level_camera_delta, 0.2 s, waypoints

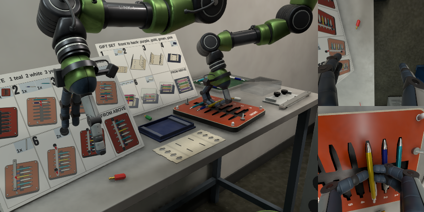R 209 417 1129, -9 99 8, -73 -12 68, 7, tips 0 -12 129, 12 12 130, -12 12 130. L -150 261 563, 0 100 0, 58 0 -82, 126, tips 0 75 145, 12 -74 147, -12 -74 147. Base. Camera 449, 0 34 94, 100 1 0

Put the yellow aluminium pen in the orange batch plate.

R498504499502500502493t500503498i500498499m500498499 L500500500 B500500500
